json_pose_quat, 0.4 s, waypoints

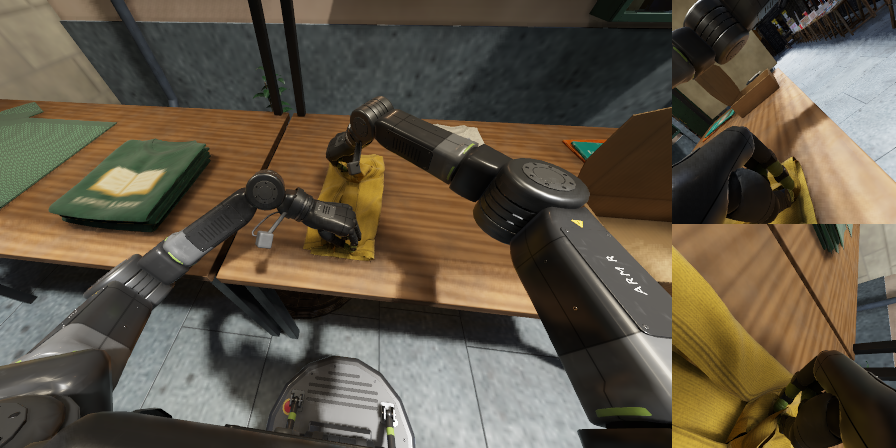R 676 46 858, 37 -24 -90, 26 95 -15, 0, tips 7 42 122, 18 52 123, 6 45 67, -10 42 59, -21 40 54. L 403 17 848, -2 -34 -94, 4 94 -34, 0, tips 10 -41 124, 17 -51 124, 6 -44 67, -10 -41 59, -21 -40 54. Base. Camera 133 10 1292, 60 8 -79, 11 -99 -1
{"right": {"position": [0.676, 0.046, 0.858], "rotation": [0.203, 0.114, 0.967, -0.101], "gripper": 0.000, "thumb": [0.007, 0.042, 0.122], "index": [0.018, 0.052, 0.123], "middle": [0.006, 0.045, 0.067], "ring": [-0.010, 0.042, 0.059], "little": [-0.021, 0.040, 0.054]}, "left": {"position": [0.403, 0.017, 0.848], "rotation": [0.006, -0.023, -0.985, 0.172], "gripper": 0.000, "thumb": [0.010, -0.041, 0.124], "index": [0.017, -0.051, 0.124], "middle": [0.006, -0.044, 0.067], "ring": [-0.010, -0.041, 0.059], "little": [-0.021, -0.040, 0.054]}, "base": [0.000, 0.000, 0.000]}

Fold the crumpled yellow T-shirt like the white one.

{"right": {"gripper": 0.014, "thumb": [0.015, 0.027, 0.124], "index": [0.015, 0.067, 0.125], "middle": [0.006, 0.043, 0.074], "ring": [-0.010, 0.041, 0.064], "little": [-0.021, 0.040, 0.058]}, "left": {"gripper": 0.014, "thumb": [0.015, -0.027, 0.125], "index": [0.015, -0.067, 0.125], "middle": [0.007, -0.043, 0.074], "ring": [-0.010, -0.041, 0.064], "little": [-0.021, -0.040, 0.058]}}
